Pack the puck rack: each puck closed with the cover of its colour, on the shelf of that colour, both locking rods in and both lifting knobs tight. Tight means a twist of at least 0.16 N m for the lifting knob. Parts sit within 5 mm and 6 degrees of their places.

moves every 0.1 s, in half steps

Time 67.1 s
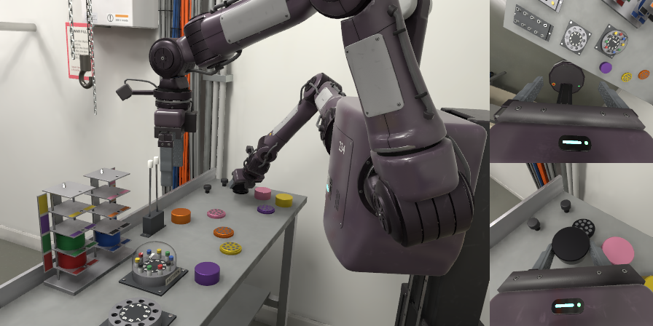C517 R503643643472564572593500536066e562538564 L470567442500600500501500600110e533482386

R501496496
hold
hold
hold
R505500531
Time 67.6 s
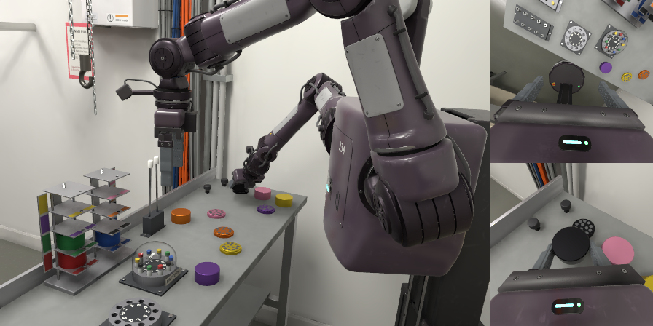C517 R503643643472564572593500536066e562538564 L470567442500600500501500600110e533482386

R506502565498500499500
R508504585
R510508585
R508520558
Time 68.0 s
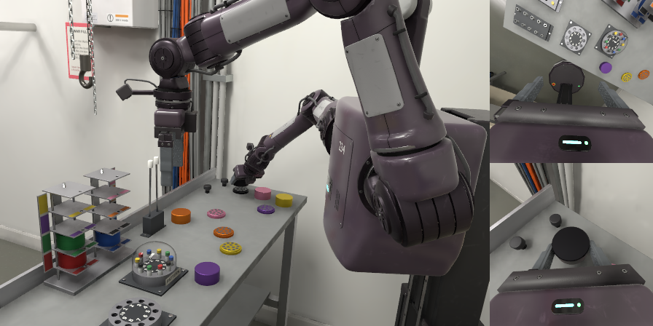C517 R504645660473565571593500536066e561550565 L470567442500600500501500600110e533482386

R506530525
R503532505
R501528498500500500500
R501526496
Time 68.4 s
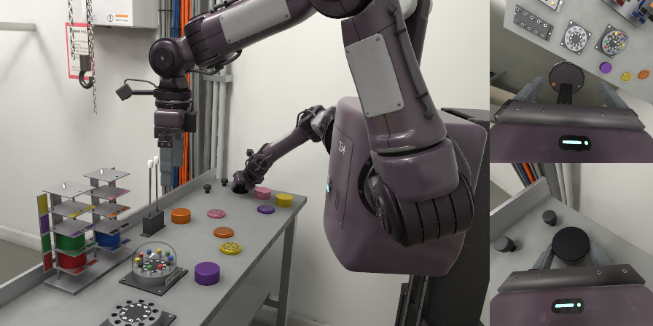C517 R504653664473564571593500536066e560562564 L470567442500600500501500600110e533482386

R504528495498500499500
R504530493
hold
hold
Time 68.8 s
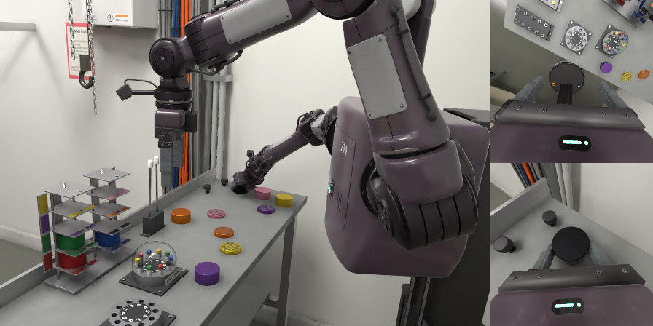C517 R504653664472563572593500536066e559565564 L470567442500600500501500600110e533482387

hold
R504496493
R504464489494498498500
R492432472498496499500
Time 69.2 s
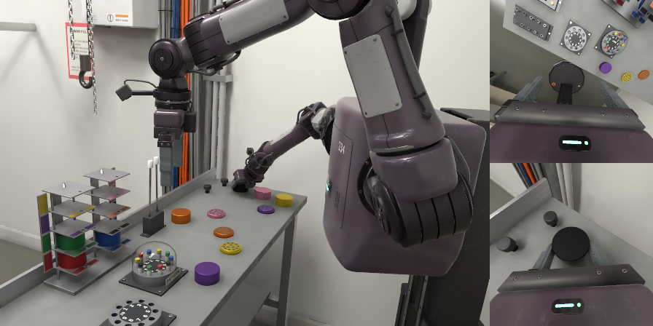C517 R504649663472565570593500537066e560559565 L470568444501600499501501600110e533482387

R482418446504494501500
R473442415502490501500
R465470400500486500500
R460486398500484500500
